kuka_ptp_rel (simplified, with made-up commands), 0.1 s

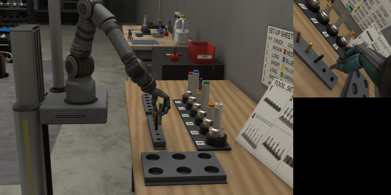R joints 49 12 5 126 62 31 -103, 392 -198 125, 0 0 -100, 99 12 0, 5, tips 13 29 104, 20 46 106, 5 48 105. Torso joints 573. Base. Camera 211 -1543 616, 9 95 -30, 100 -9 2

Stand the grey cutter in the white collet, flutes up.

PTP_REL {A1 -2.05, A2 0.08, A3 -0.62, A4 -4.22, A5 -5.15, A6 1.24, A7 8.19}
GRIP(0.0)
